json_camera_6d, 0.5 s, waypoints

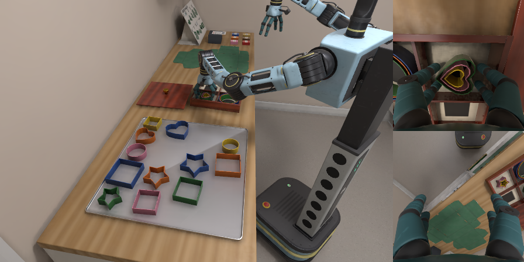R 417 -560 1375, 1 78 63, -78 40 -49, 112, tips 19 -66 131, 19 66 131, -19 66 131, -19 -66 131. L 48 -196 1362, 1 78 63, -97 -16 20, 64, tips 19 40 131, 19 -40 131, -19 -40 131, -19 40 131. Base. Camera 1589, 0 -78 -63
{"right": {"position": [0.417, -0.560, 1.375], "rotation": [0.631, 0.483, -0.607, -0.776, 0.399, -0.489], "gripper": 0.112, "thumb": [0.019, -0.066, 0.131], "index": [0.019, 0.066, 0.131], "middle": [-0.019, 0.066, 0.131], "ring": [-0.019, -0.066, 0.131]}, "left": {"position": [0.048, -0.196, 1.362], "rotation": [-0.256, 0.608, -0.751, -0.967, -0.156, 0.203], "gripper": 0.064, "thumb": [0.019, 0.040, 0.131], "index": [0.019, -0.040, 0.131], "middle": [-0.019, -0.040, 0.131], "ring": [-0.019, 0.040, 0.131]}, "base": [0.000, 0.000, 0.000]}

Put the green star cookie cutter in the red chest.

{"right": {"position": [0.416, -0.560, 1.375], "rotation": [0.631, 0.483, -0.607, -0.775, 0.399, -0.489], "gripper": 0.112, "thumb": [0.019, -0.066, 0.131], "index": [0.019, 0.066, 0.131], "middle": [-0.019, 0.066, 0.131], "ring": [-0.019, -0.066, 0.131]}, "left": {"position": [0.048, -0.242, 1.325], "rotation": [-0.256, 0.608, -0.751, -0.967, -0.156, 0.203], "gripper": 0.065, "thumb": [0.019, 0.041, 0.131], "index": [0.019, -0.040, 0.131], "middle": [-0.019, -0.040, 0.131], "ring": [-0.019, 0.040, 0.131]}, "base": [0.000, 0.000, 0.000]}
